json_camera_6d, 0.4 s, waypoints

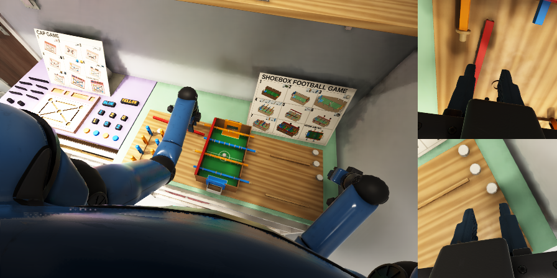R 478 142 700, 28 5 96, 83 49 -26, 32. L -83 -62 942, 0 49 87, -29 84 -47, 32. Base. Camera 876, 0 -48 -88
{"right": {"position": [0.478, 0.142, 0.700], "rotation": [0.485, -0.869, -0.099, 0.829, 0.492, -0.265], "gripper": 0.032}, "left": {"position": [-0.083, -0.062, 0.942], "rotation": [0.957, 0.252, -0.145, -0.291, 0.836, -0.466], "gripper": 0.032}, "base": [0.000, 0.000, 0.000]}

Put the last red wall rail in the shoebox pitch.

{"right": {"position": [0.478, 0.142, 0.699], "rotation": [0.485, -0.869, -0.099, 0.829, 0.493, -0.265], "gripper": 0.032}, "left": {"position": [-0.085, -0.070, 0.952], "rotation": [0.928, 0.326, -0.182, -0.373, 0.814, -0.445], "gripper": 0.032}, "base": [0.000, 0.000, 0.000]}
